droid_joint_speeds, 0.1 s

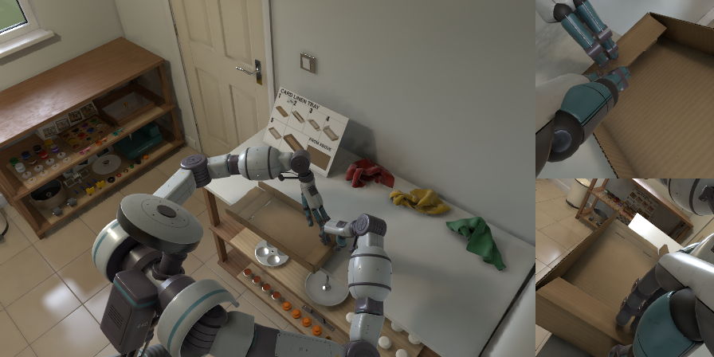R joints 90 49 -45 98 105 -82 -53, 714 -187 866, 1 13 -99, -5 99 13, 26, tips 21 35 153, 30 81 154, 6 81 155. L joints 112 27 -75 82 100 -78 -50, 786 -8 845, 3 12 -99, 19 97 12, 36, tips 73 -128 92, 38 -177 119, 7 -190 125. Torso joints 306. Base. Camera -144 -809 2293, 47 53 -71, 71 -70 -6

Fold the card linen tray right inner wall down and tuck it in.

[-0.02, 0.00, -0.01, 0.02, 0.04, -0.03, 0.01, 0.74, -0.001, -0.011, 0.000, 0.000, 0.011, 0.000, 0.000, 0.010, 0.000, 0.00, 0.00, 0.00, -0.01, 0.00, 0.00, 0.00, 0.71, 0.000, 0.000, 0.000, 0.000, 0.000, 0.000, 0.000, 0.000, 0.000, 0.000, 0.000, 0.000, 0.00]
